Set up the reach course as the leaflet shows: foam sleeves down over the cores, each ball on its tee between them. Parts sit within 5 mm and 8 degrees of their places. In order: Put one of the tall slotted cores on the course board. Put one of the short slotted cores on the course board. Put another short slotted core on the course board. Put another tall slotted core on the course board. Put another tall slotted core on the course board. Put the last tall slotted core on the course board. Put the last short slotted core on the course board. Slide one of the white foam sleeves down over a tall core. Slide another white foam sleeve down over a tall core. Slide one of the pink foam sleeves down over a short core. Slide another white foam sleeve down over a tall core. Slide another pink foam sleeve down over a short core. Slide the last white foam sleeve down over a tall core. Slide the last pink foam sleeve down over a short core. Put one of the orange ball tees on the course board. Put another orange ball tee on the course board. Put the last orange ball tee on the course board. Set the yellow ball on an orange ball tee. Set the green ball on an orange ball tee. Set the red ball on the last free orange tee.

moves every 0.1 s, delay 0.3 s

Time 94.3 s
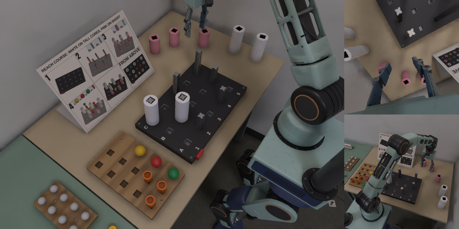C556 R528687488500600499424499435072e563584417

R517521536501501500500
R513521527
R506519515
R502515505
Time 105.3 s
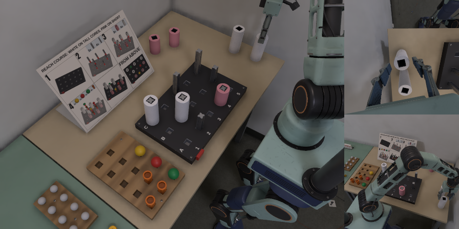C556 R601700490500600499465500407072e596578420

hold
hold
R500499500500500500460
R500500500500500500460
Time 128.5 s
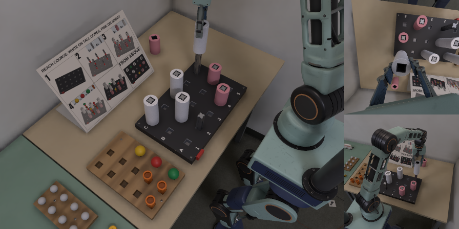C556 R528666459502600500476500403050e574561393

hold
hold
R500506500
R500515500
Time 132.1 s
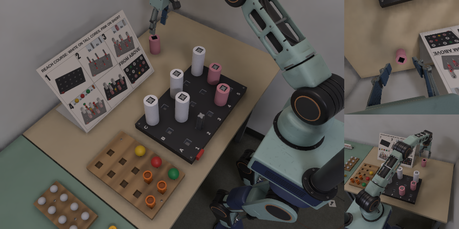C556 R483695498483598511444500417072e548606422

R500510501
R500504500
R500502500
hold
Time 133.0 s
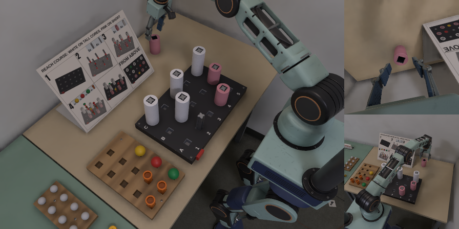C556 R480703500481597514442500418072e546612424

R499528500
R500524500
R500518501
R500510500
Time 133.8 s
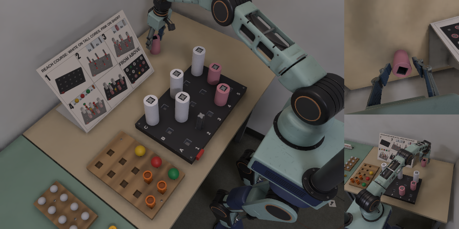C556 R480718500481597514442500418072e545620426

R501500500500500500460
R500500500500500500460
R500499500500500500490
R500499500500500500490
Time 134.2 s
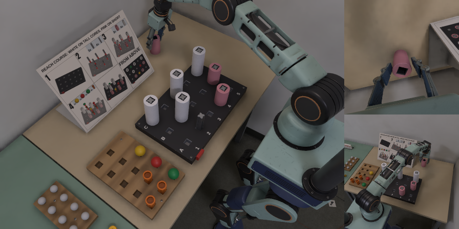C556 R480718500480597514442499418054e545620426

R500498500500500500490
R500489500
R500477500
R501463498500501500500
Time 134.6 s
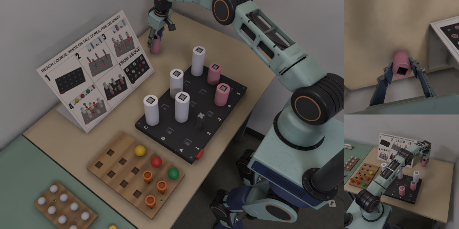C556 R480717500480597514442499418050e545619426

R503455494500503499500
R507454483500507499500
R512460471500511500500
R515465464499512500500
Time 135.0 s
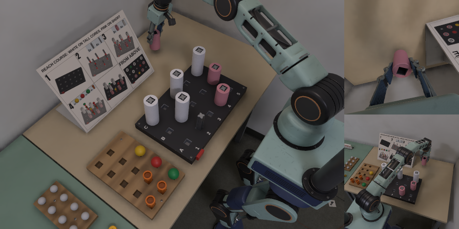C556 R480705500480597514441500419050e547609423

R517469460499511499500
R518476458499510499500
R518479456499510499500
R519481454499510499500
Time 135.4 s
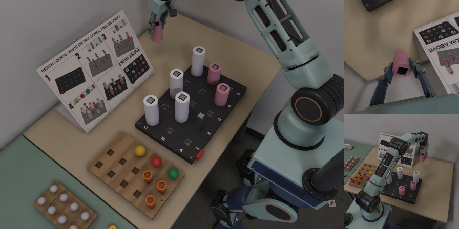C556 R486688487482597518429500429050e551584409

R519483454499510499500
R519484453499511499500
R519486453498510499500
R519488453498510499500
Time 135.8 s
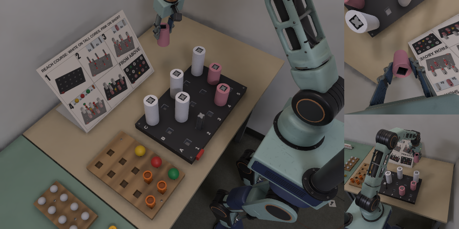C556 R494679467485597520419500441050e557568392

R519489454499510499500
R519491452499510499500
R520493452499511499500
R520494452499511499500
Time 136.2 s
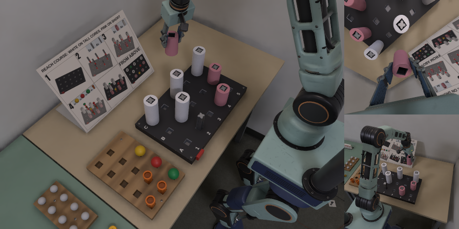C556 R502672446488597521411499455050e566557376

R519495451499510499500
R519498452499510499500
R520500451499511499500
R520502452499511499500
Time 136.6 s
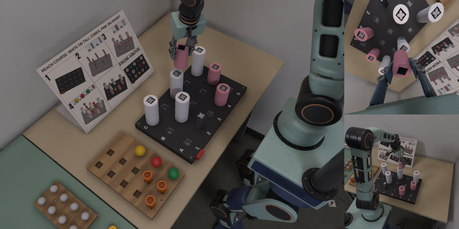C556 R511669425491597523405499470050e578551364

R519506452499510499500
R518512453499510499500
R517519457499510499500
R513527467499509499500
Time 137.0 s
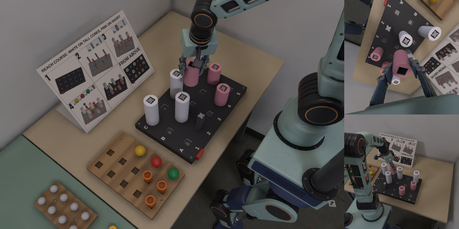C556 R520669403496597524401499486050e590549357

R508532478499508500500
R503527489499505500500
R501518497
R500509500
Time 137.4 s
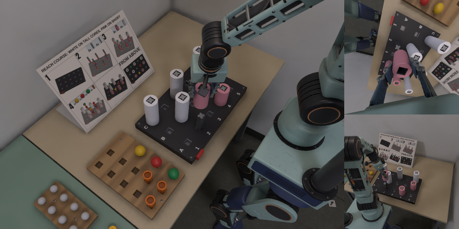C556 R527679386500597524400500500050e587549356

R500504501
hold
hold
R500500500
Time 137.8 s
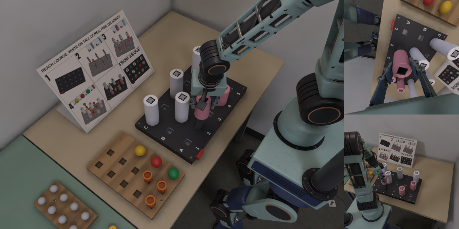C556 R528686385501597523400500503050e582550357

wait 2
R500502500501500500500
R500504500502500500500
R500505500
R500505499
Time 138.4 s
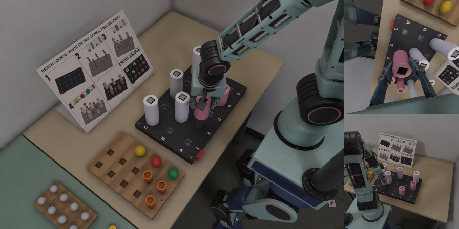C556 R528687385501597524400500503050e582550357

R500505500
R500505500
R500505500
hold
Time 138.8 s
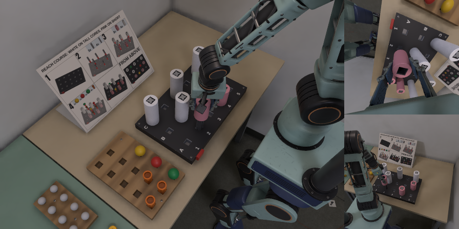C556 R528689385501597525400500503050e579551357

hold
hold
R500506500
R500513500
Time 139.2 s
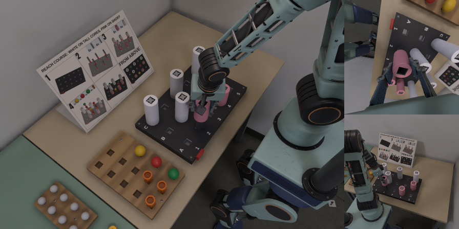C556 R528690385501597525400500503050e578551357

R500521500
R500527500
R500530500
R500528500
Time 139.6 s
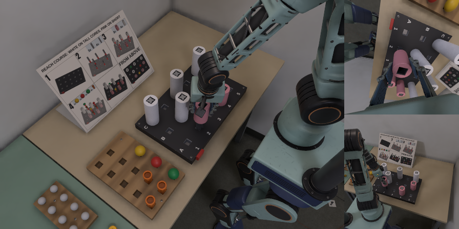C556 R528696385501597525400500503050e572552358

R500522500
R500515500500500500515
R501507500500500500512
R500502500
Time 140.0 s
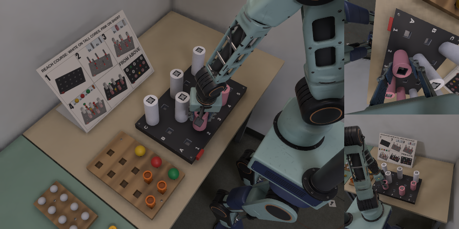C556 R528708385501597525400500503050e558558357

hold
R500498500
R500489500
R500477500
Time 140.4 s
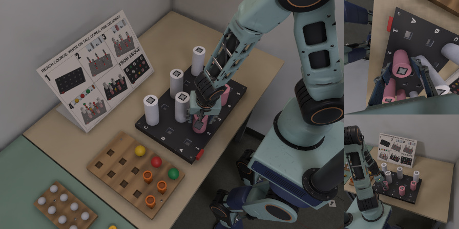C556 R528710385501597525400500503063e555559356

R500464499
R498455496499499500483
R493455486497498500500
R486462475495497499500
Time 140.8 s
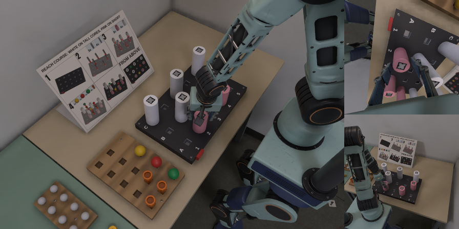C556 R528700385501597525400500503063e567554358

R479476464494496499500
R475489457495496499500
R474498454495496499500
R474504453495496499500
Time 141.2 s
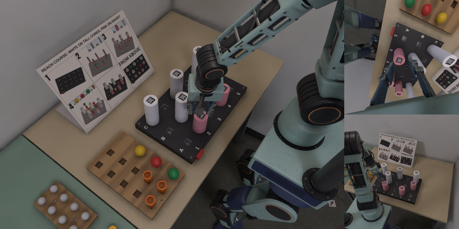C556 R522684374499598519400500499046e582550356

R474509454495496500500
R474513454494496500500
R475516455494497500500
R475518457494497500500
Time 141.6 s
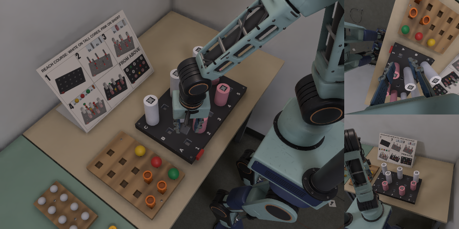C556 R511685354500599513400501492046e572552354

R476521458494496500500
R477524460495496501500
R481527467495497501500e468518495
R486528475496497501500e471518498
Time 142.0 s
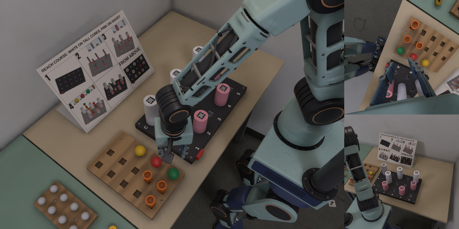C556 R500693335501600505401501487046e557558350

R492523487497498501500e480513498
R498517496
R500509500
R500504501
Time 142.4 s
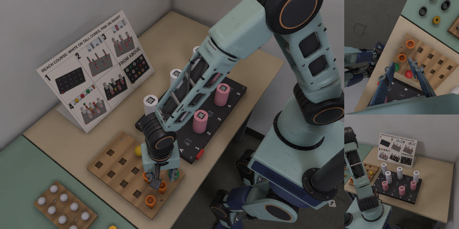C556 R494704324501600500401500483046e544566348

R500501500
hold
hold
hold
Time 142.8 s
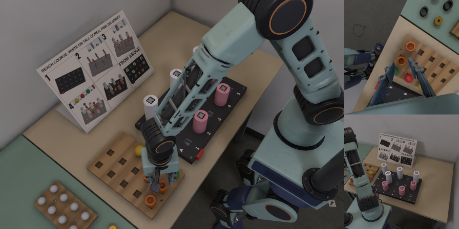C556 R494706324500600499401499483046e543567348

R500505500
R500511500
R500517499501500499500
R500520500
R500518500
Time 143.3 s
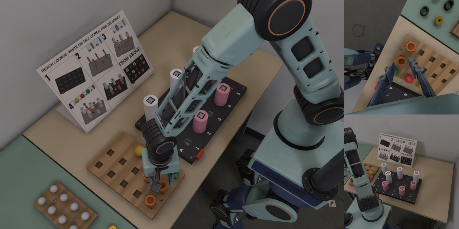C556 R494709324500600499401500483046e541568347

R500512500
R500506500500500501500
hold
hold
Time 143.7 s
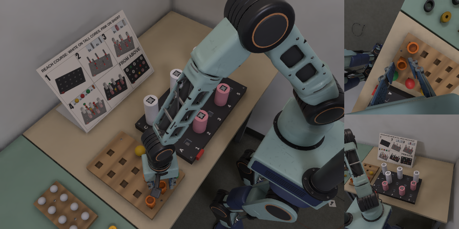C556 R494716323501600500401501483046e537572345

R500499500500500500460
R500500500500500500460
R500500500500500500460
R500500500500500500465
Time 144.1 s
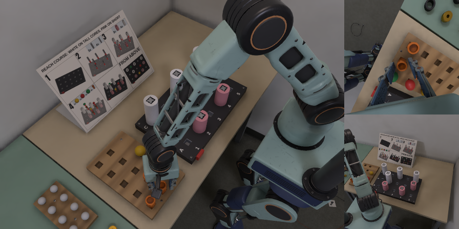C556 R494717323500600500401500483044e537572345

hold
hold
R500498500
R500489500
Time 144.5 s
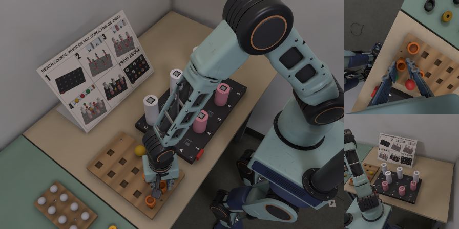C556 R494717323500600500401500483030e537572345

R500478501
R502465504
R505455508
R511455517
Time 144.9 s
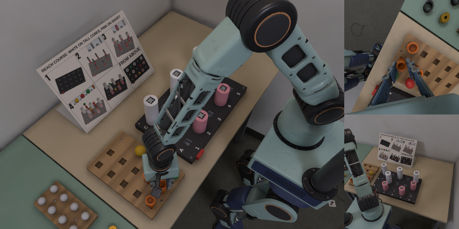C556 R494712324500600500401500483030e540569346

R517461527
R520467534
R522472538
R524477541
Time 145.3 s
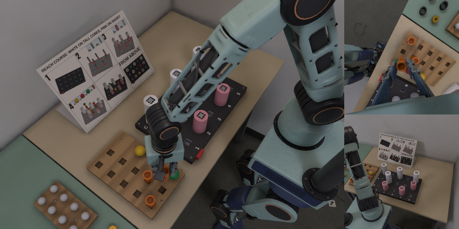C556 R498693331499600500401499483030e556558352

R525481542
R525484543
R526486544
R527490545500500499500
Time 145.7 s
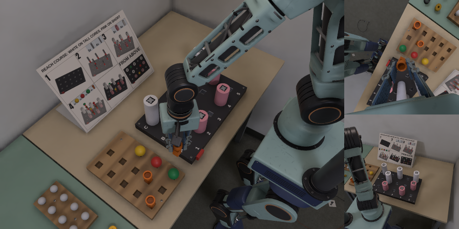C556 R508682348499600499401499483030e573552356

R526493545
R526496546
R527499546
R527503545
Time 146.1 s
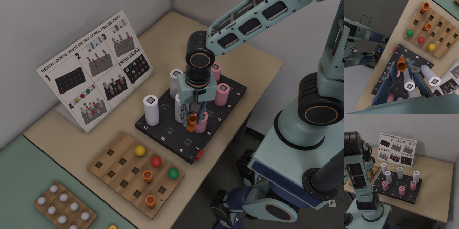C556 R520677368499600498401499483030e586549357

R525508545
R524516543
R523525539
R516536529
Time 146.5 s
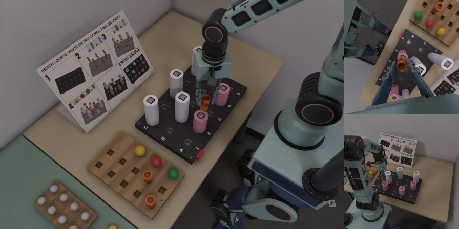C556 R532678388499600498401499483030e590549358

R510544518
R504546509
R501541503
R500531500
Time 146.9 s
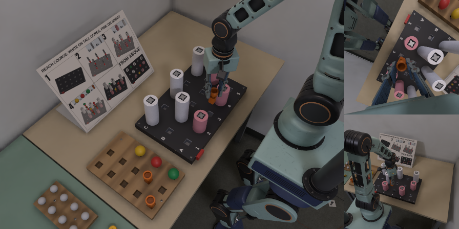C556 R539693401500600498401500483030e578552368

R499519499
R500509499
R500504500
hold
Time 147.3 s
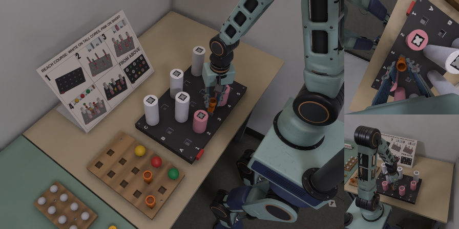C556 R540707402500600499401500483030e567557377

hold
hold
R500501500
R500502499
R499504499500501500500
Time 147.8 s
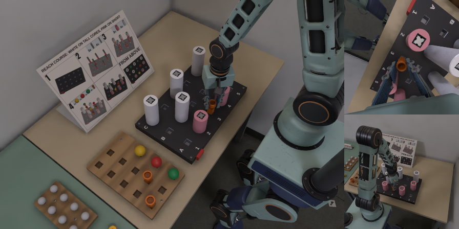C556 R540708402500600499401500483030e566557378

R499505499
R500505500
R500505500
R500506500
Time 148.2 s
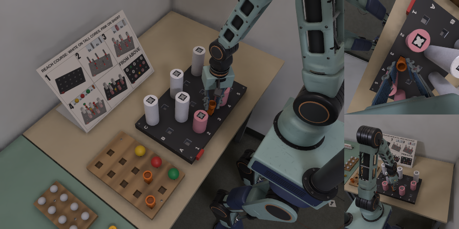C556 R539709401500600499401500484030e565558378

R500506500
R500505500
R500505500
R500506500
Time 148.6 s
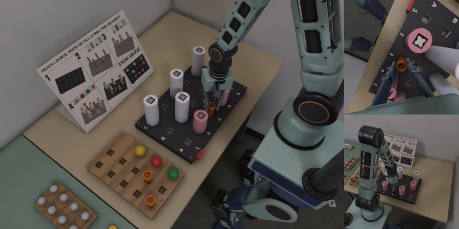C556 R539712401500600499401500484030e563560380

R500506500
R500505500
R500505500
R500506500
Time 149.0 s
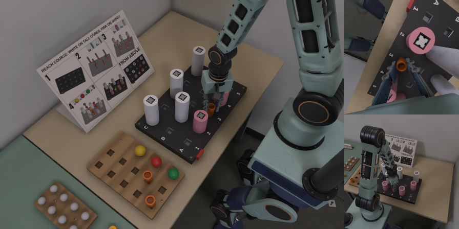C556 R540714401500600499401500484030e561561382

R500504500
R500500500
hold
hold
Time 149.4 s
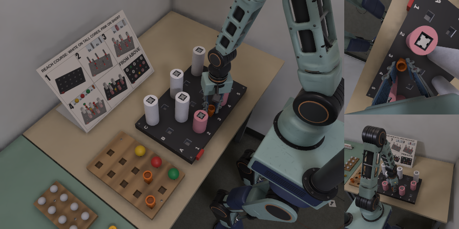C556 R539716401500600499401500484030e559562383

hold
hold
hold
R500500500500500500514
R500500500500500500512
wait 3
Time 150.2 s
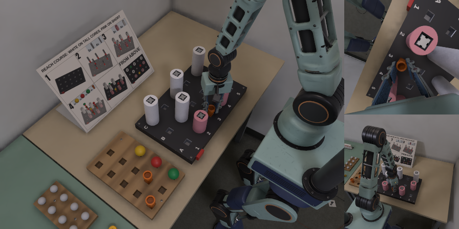C556 R539716401500600499401500484038e559562383

R500492500
R500481500
R500467499
R499455498
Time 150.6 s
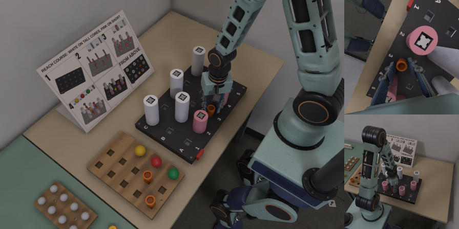C556 R539715401500600499401500484042e561561382

R494451490500498500500
R488454481500497500500
R482463471500496499500
R477473463499496499503
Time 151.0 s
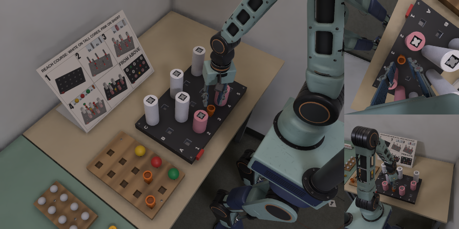C556 R538697399499600500402499483042e575552369

R474482458499496500500
R472489455499496500500
R472495453499497500500
R471499453499497500500
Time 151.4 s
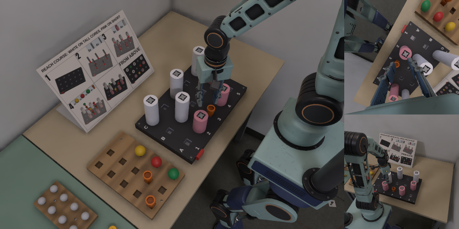C556 R529684384500600500403500477045e584550360

R472502454499496500500
R472505454499496500500
R472508454499497501500
R472509454499497501500
